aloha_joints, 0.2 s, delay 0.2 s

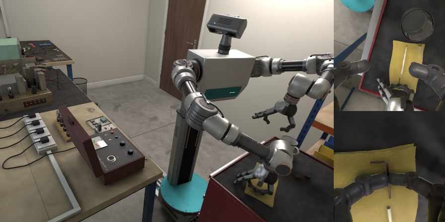R joints 85 21 -103 65 -86 81 14, 610 -134 965, -10 -6 -99, -86 -49 12, 0, tips 0 -10 129, 23 82 143, 0 5 130, -23 88 141. L joints 113 25 -109 98 -63 78 96, 462 60 1167, -11 -6 -99, 86 49 -12, 49, tips 0 34 130, 23 -99 133, 0 -33 132, -23 -100 131. Torso joints 801. Base. Camera 1005 -841 1682, -76 43 -48, 43 90 11
[1.970, 0.433, -1.902, 1.719, -1.108, 1.361, 1.680, 0.39, 0.000, 0.034, 0.130, 0.023, -0.099, 0.133, 0.000, -0.033, 0.132, -0.023, -0.100, 0.131, 1.484, 0.368, -1.796, 1.126, -1.502, 1.418, 0.242, 0.00, 0.000, -0.010, 0.129, 0.023, 0.082, 0.143, 0.000, 0.005, 0.130, -0.023, 0.088, 0.141, 0.801, 0.000, 0.000, 0.000]

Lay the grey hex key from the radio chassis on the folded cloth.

[1.970, 0.433, -1.902, 1.718, -1.108, 1.361, 1.680, 0.40, 0.000, 0.034, 0.131, 0.023, -0.104, 0.128, 0.000, -0.033, 0.132, -0.023, -0.103, 0.129, 1.484, 0.368, -1.796, 1.126, -1.501, 1.418, 0.242, 0.06, 0.000, -0.016, 0.129, 0.023, 0.088, 0.139, 0.000, 0.013, 0.130, -0.023, 0.091, 0.138, 0.801, 0.000, 0.000, 0.000]
